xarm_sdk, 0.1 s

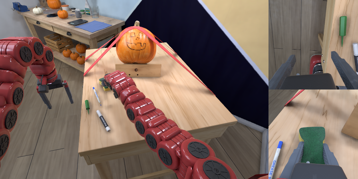R 880 0 931, 75 17 -64, 22 -98 0, 39. L 671 209 1013, 0 0 -100, 16 -99 0, 80. Camera 168 -17 1486, 73 -16 -66, -21 -98 0
right.set_servo_cartesian([879.9, 0.5, 931.0, -179.8, -49.9, 12.3])
right.set_gripper_position(419)
left.set_servo_cartesian([670.6, 208.6, 1013.2, -179.9, 0.1, 9.0])
left.set_gripper_position(850)

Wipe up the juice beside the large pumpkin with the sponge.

right.set_servo_cartesian([880.2, 1.1, 919.6, -179.7, -49.9, 12.3])
right.set_gripper_position(402)
left.set_servo_cartesian([670.5, 208.8, 1013.1, -179.8, 0.1, 8.9])
